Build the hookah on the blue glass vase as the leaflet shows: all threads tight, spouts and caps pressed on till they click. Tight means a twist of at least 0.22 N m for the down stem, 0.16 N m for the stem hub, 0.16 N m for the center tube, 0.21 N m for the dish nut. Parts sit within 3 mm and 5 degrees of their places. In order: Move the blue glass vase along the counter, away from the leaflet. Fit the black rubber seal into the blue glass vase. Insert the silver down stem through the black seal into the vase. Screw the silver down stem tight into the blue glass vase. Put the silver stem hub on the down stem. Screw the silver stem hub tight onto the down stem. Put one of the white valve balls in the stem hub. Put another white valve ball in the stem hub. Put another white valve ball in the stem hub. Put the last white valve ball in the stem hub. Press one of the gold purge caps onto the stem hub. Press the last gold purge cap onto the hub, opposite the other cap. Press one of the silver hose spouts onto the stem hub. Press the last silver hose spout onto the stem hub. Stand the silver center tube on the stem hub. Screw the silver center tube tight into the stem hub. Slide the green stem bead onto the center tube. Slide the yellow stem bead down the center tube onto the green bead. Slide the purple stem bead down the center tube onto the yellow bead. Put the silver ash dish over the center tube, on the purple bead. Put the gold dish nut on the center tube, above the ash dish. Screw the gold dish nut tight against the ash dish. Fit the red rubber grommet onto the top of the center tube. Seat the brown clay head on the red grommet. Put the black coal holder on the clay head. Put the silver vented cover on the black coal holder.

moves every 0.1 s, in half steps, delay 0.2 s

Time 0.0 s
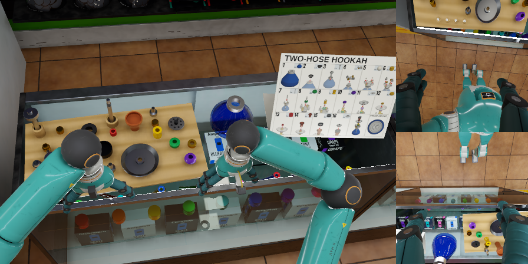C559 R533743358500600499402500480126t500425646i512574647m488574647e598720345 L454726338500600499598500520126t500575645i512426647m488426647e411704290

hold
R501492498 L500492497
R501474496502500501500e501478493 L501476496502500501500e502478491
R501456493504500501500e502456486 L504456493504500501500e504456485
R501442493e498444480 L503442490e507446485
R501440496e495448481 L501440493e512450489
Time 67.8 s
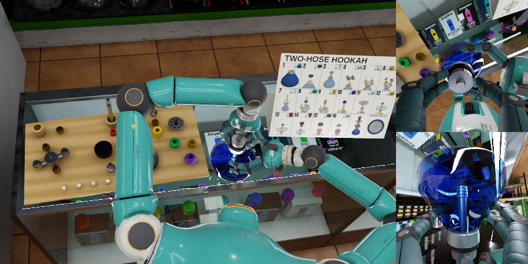C559 R549780404414541528469501405093t500447646i512564647m488550647e657764340 L546764404500600500597500477049t500534645i512468647m488468647e473708397

L500500500500440500500t500495500i500500499m500505500
L502500501t500500501i500501500m500501500
Lt500495499i500504499m500503499
L499502502500500500500t500494498i500506499m500504499
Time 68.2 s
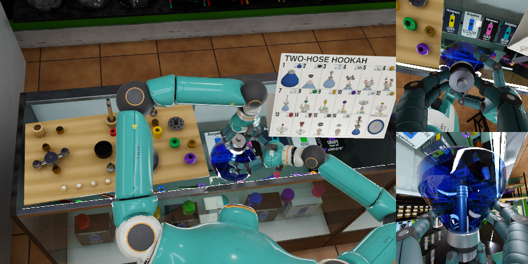C559 R549780404414541528469501405093t500447646i512564647m488550647e657764340 L546764404500600500595500532040t500529645i512471646m488473647e473704395

Lt500492498i500507499m500506499
Lt500492498i500507499m500506499
L499500502500508500500t500491498i500507499m500506499
L502500501500542500500t500490498i500508499m500507499
L502502501500580500500t500489497i500508498e498512506
L500502503500598500500t500488497i500510498m500508498
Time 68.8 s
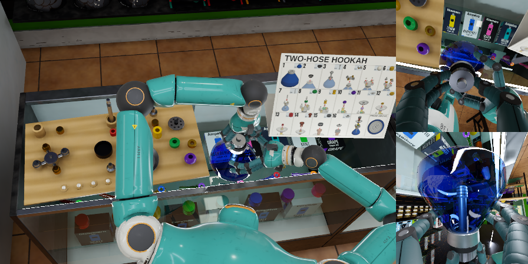C559 R549780404414541528469501405093t500447646i512564647m488550647e657764340 L546764404500600500595500530037t500528645i512473646m488474646e473704395

L500502503500602500500t500488497i500512497m500509498
L500504503500602500500t500487496m500510497
L502504504500604497500t500487496i500513497
L503504503498604499500t500486496i500513497m500511497e498518506
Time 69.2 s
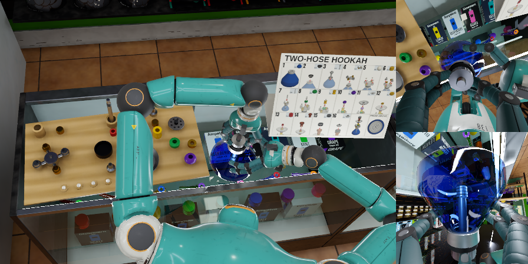C559 R549780404414541528469501405093t500447646i512563647m488550647e657764340 L546764404499600500594501465035t500526645i512473646m488475646e473708397

L503504503500602500500
L506504502498604499500t500484495i500515496m500512497
L506504502498604499500i500516496m500513496
L507504501498604499500t500483494i500517496m500514496
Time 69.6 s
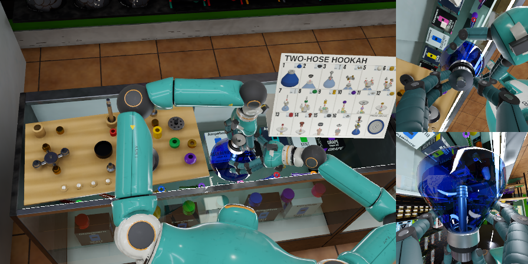C559 R549780404414542528469501405093t500447646i512563647m488550647e657764340 L546764404499600501544501410034t500526645i512473646m488475646e473711398

L507504498498602499500
L507504498498592499500e503512505
L508504496498580499500
L507504495497574500500
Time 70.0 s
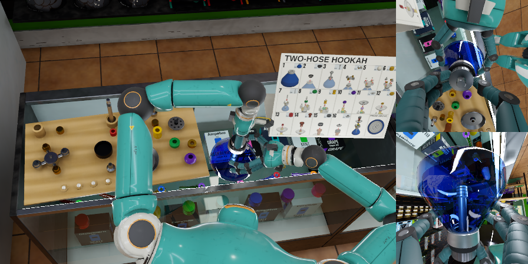C559 R549780404414542528469501405093t500447646i512563647m488550647e657764340 L545764405500600501471501404034t500526645i512473646m488475646e472716399

L507504495499574502500
L507504495499574502500
L505504494499568502500
L504504495497544500500
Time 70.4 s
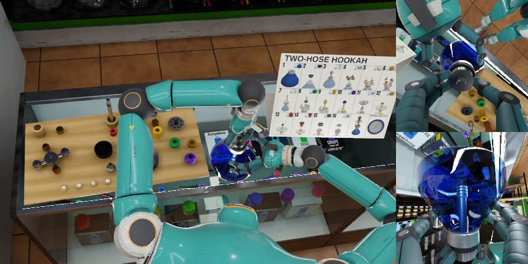C559 R549780404414542528469501405093t500447646i512564647m488550647e657764340 L545764405500600501425501434034t500526645i512473646m488476646e472718400

hold
hold
hold
Lt500490497i500508498m500507498
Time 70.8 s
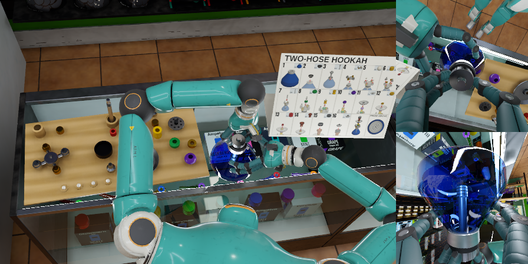C559 R549780404414542529469501405093t500447646i512564647m488550647e657764340 L545764406501600501409501459034t500527645i512474646m488476646e473720401

Lt500499500i500501500m500499500
Lt500501500i500499500m500498500
Lt500502500i500497500m500497500
Lt500503500i500496500m500497500
Lt500507500i500492500m500492500
Lm500492500
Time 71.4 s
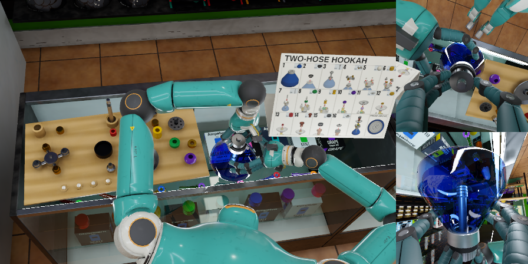C559 R549780404414541529469501405093t500447646i512563647m488550647e657764340 L546764405501600500408501460039t500529645i512473646m488473646e473720401

Li500496500m500492500
Lm500497500
hold
L499488502m500501500
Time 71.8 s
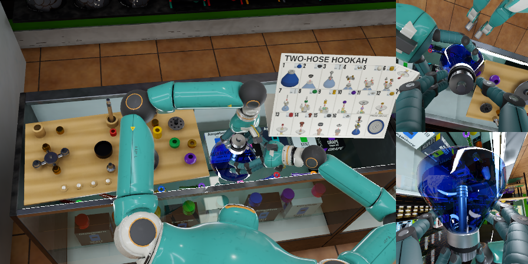C559 R549780404414541529469501405093t500447646i512563647m488550647e657764340 L546764404500600500408500461052t500535645i512466646m488465646e473720401

L499468502
L489456501500496500500t500509500i500491500m500492500
L469458500500486500500t500517500i500482501m500484500
L443468500500472500500t500522500i500475500m500476500e446476487
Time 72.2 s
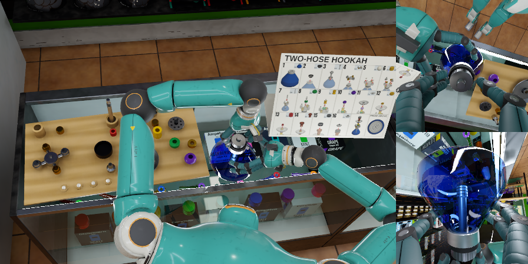C559 R549780404414541528469501405093t500447646i512563647m488550647e657764340 L546761404500600500408500461053t500536645i512466646m488465646e474719400

L416482501500458500500t500527500i500475500m500473500e420482480
L401498501500446500500t500522501i500476500m500476500e404494475
L396510500498434499500e399500468
L395518498497428500500t500506500m500492499e400502461
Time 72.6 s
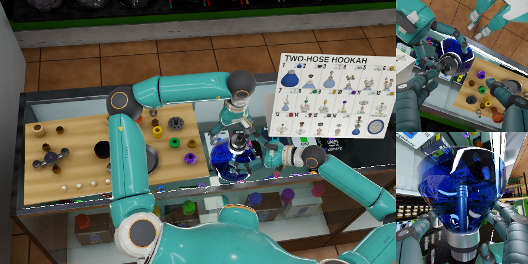C559 R549780404414541529469501405093t500447646i512563647m488550647e657764340 L534754404500600501417501444098t500558646i512442647m488442647e463714398

L395520498497428500500t500506499e401504454
L393520500499428502500t500504499m500499500e404506446
L393520500499428502500t500502499e409504437
L393520500500428500500e414502429
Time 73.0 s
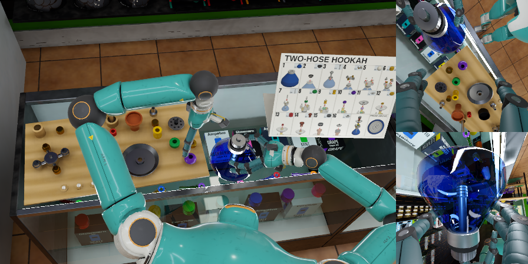C559 R549780404414541528469501405093t500447646i512563647m488550647e657764340 L512757403501600500456501410126t500573646i512426647m488426647e440714389

L395520498500428500500e420502424
L395520498497426500500e429502420
L393518500497426500500
L395518501500428500500
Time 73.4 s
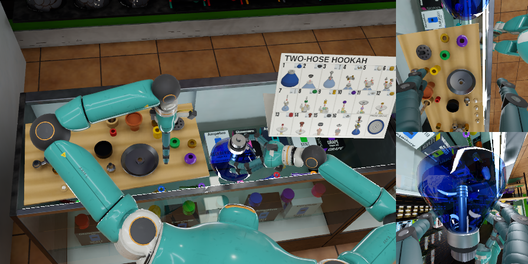C559 R549780404414541529469501405093t500447646i512563647m488550647e657764340 L488761403501600501509501400126t500575646i512426647m488426647e421715374

L395522501500428500500
L393522500499428502500
L393520500499428502500
L393518500500428500500
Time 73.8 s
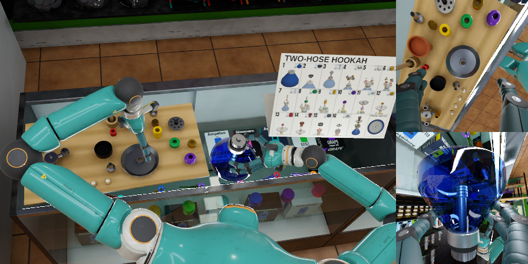C559 R549780404414541529469501405093t500447646i512563647m488550647e657764340 L465765402501600500561500420126t500575645i512426647m488426647e408716355

L395520498500428500500
L393520497499428502500
L393520500499428502500
L395520498500428500500
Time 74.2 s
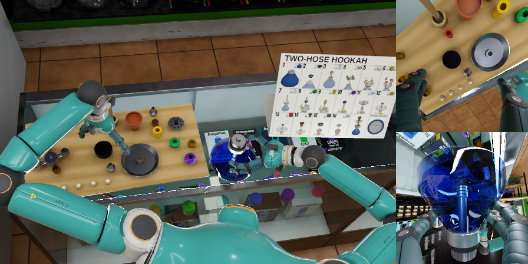C559 R549780404414541529469501405093t500447646i512563647m488550647e657764340 L442770402501600500593499464126t500575645i512426647m488426647e403715339

L398522498502428501500e495500465
L399528499500434503500
L401536501499446502500
L416546498499460502500
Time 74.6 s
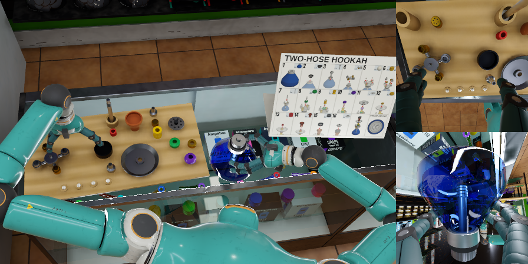C559 R549780404414541529469501405093t500447646i512563647m488550647e657764340 L419774401501600500598499518126t500575645i512426647m488426647e402714329

L440546500502472501500
L466534500502484501500
L486516501
hold
